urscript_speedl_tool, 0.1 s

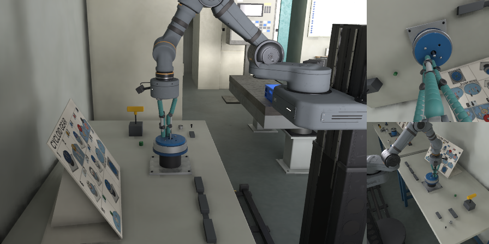R -61 410 1171, 0 100 0, 56 0 -83, 8. Base. Camera 532, 0 30 95, 100 -2 0

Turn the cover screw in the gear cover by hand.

speedl(in_tool([0.000, 0.000, 0.000, 0.03, -0.01, -0.03]), a=5)
rq_move(210)
set_base([0.000, 0.000, 0.00])
